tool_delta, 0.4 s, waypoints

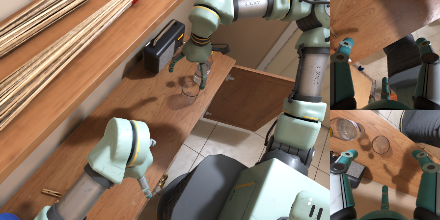R 127 575 441, 1 100 0, -55 0 -84, 132, tips 0 -74 147, 64 37 147, -64 37 147. L -52 572 97, 0 100 0, 55 0 83, 142, tips 0 82 147, 71 -41 147, -71 -41 147. Camera 1615, 5 90 44, 100 -5 0

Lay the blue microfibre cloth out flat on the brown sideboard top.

R592491540503511493473t500511500i486492500m514492500 L499500500500500500500
